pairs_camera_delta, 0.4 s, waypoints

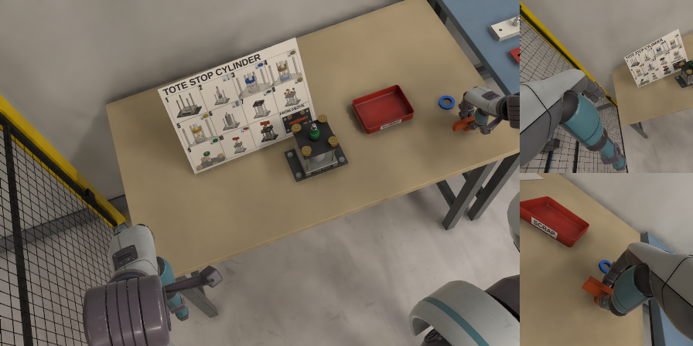R 623 -157 1459, 10 41 91, -33 -85 42, 9, tips 21 42 153, 29 71 155, 5 72 154. L -160 162 791, 12 45 89, 52 73 -44, 119, tips 21 14 152, 30 -130 154, 6 -130 154. Base. Camera 1350, -12 -45 -89

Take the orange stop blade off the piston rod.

R: position x=+1 y=+5 z=+10 rotation rx=+0.1 ry=+0.0 rz=+0.0 grip=-9 thumb thumb_x=+2 thumb_y=+23 thumb_z=-8 index index_x=+0 index_y=-15 index_z=-6 middle middle_x=+0 middle_y=-7 middle_z=-3 | L: position x=+0 y=+0 z=+0 | base forward=+0 left=+0 turn_left=+0.0
